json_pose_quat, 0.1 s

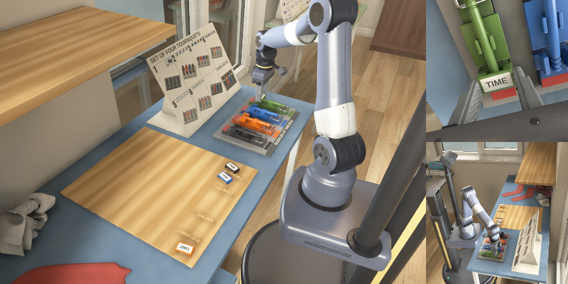R 361 -318 56, 0 0 -100, 16 99 0, 42. Base. Camera 138 769 698, 28 -73 -63, -93 -37 0
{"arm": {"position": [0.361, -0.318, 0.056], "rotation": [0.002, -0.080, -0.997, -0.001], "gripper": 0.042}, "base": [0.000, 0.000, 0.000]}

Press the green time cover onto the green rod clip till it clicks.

{"arm": {"position": [0.360, -0.317, 0.058], "rotation": [0.002, -0.080, -0.997, -0.002], "gripper": 0.032}}
